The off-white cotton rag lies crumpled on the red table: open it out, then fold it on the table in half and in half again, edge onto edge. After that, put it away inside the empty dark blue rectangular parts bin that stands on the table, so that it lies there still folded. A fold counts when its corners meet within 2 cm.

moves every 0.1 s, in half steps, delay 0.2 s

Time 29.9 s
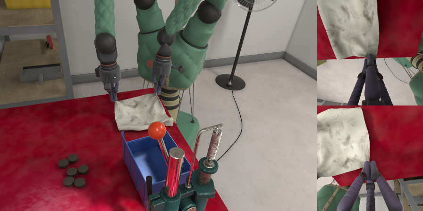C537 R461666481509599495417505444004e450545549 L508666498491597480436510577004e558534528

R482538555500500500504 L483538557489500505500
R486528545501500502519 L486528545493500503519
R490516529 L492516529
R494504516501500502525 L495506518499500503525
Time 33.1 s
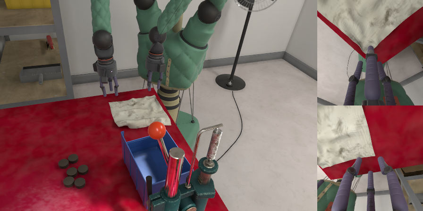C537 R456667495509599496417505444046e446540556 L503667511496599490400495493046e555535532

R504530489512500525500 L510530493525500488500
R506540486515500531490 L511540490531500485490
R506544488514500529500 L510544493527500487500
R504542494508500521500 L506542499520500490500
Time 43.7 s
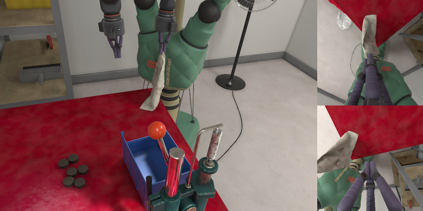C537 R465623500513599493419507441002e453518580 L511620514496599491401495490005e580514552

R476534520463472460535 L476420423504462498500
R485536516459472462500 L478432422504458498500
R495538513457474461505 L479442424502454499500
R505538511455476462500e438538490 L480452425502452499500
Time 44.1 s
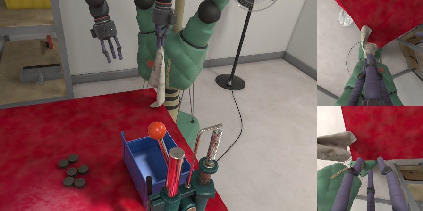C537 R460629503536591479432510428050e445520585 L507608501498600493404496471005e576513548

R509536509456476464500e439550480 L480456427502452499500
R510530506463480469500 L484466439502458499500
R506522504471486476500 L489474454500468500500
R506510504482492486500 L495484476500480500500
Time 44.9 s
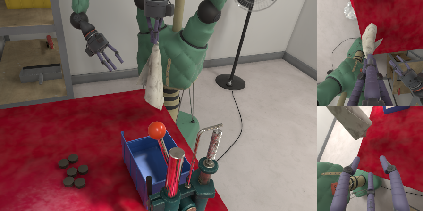C537 R461638505566565461449500414056e432530583 L502597484502600495423498437005e568515539

hold
hold
hold
hold
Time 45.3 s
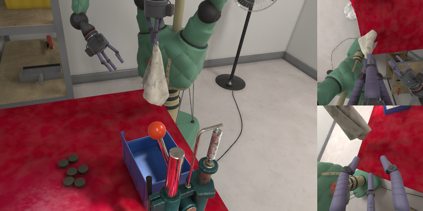C537 R461639505566564461449500414059e432530583 L502597484501600495423498437005e568515539

hold
hold
hold
hold
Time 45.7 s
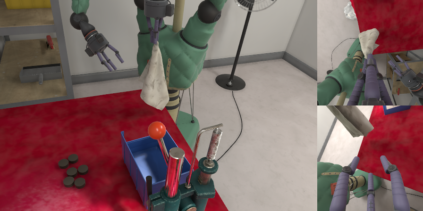C537 R461638505566564461449500414059e432530583 L502597484501600495423498437005e568515539

hold
hold
hold
hold
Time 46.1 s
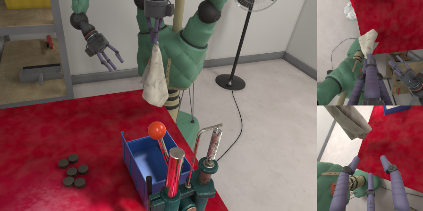C537 R461638505566564461449500414059e432530583 L502597484501600495423498437005e568515539

hold
hold
hold
hold
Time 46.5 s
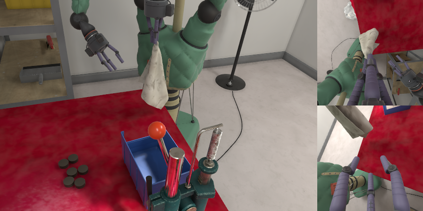C537 R461638505566564461449500414059e432530583 L502597484501600495423498437005e568515539

hold
hold
hold
hold
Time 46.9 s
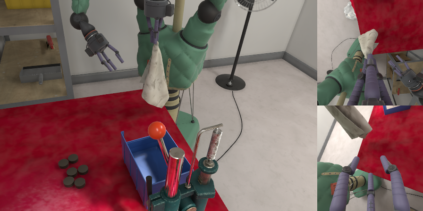C537 R461638505566564461449500414059e432530583 L502597484501600495423498437005e568515539

hold
hold
hold
hold
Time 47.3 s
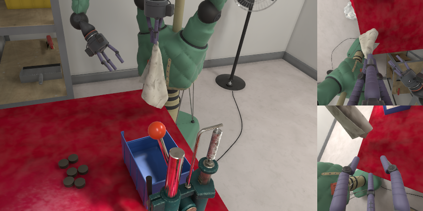C537 R461638505566564461449500414059e432530583 L502597484501600495423498437005e568515539

hold
hold
hold
hold
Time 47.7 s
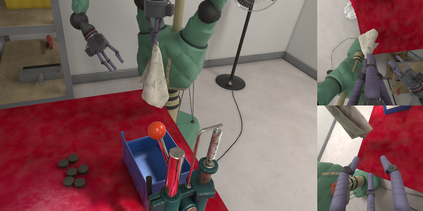C537 R461638505566564461449500414059e432530583 L502597484501600495423498437005e568515539

hold
hold
hold
hold
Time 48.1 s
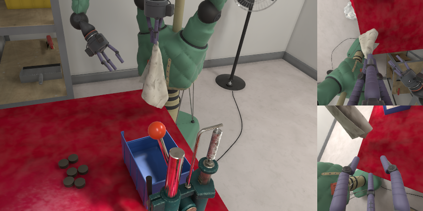C537 R461638505566564461449500414059e432530583 L502597484501600495423498437005e568515539

hold
hold
hold
hold
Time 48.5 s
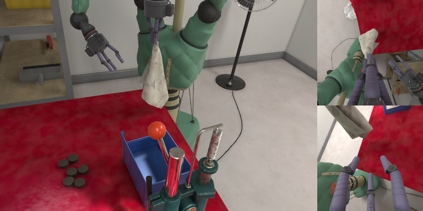C537 R461638505566564461449500414059e432530583 L502597484501600495423498437005e568515539

hold
hold
hold
hold
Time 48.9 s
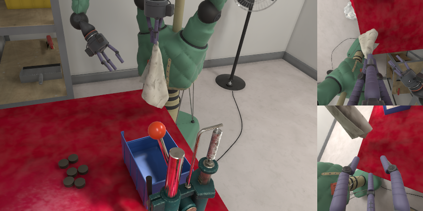C537 R461638505566564461449500414059e432530583 L502597484501600495423498437005e568515539

hold
hold
hold
hold
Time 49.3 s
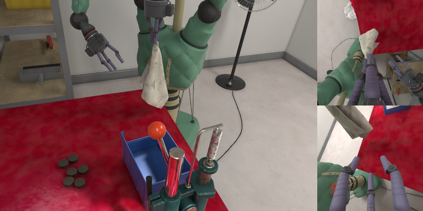C537 R461638505566564461449500414059e432530583 L502597484501600495423498437005e568515539

hold
hold
hold
hold
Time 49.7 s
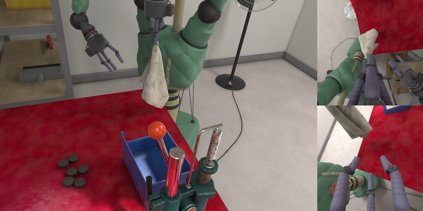C537 R461638505566564461449500414059e432530583 L502597484501600495423498437005e568515539

hold
R503496501500498500497
R505496496496492500500
R510492489489482501494
R519490475481468502500
R527484465473454504492
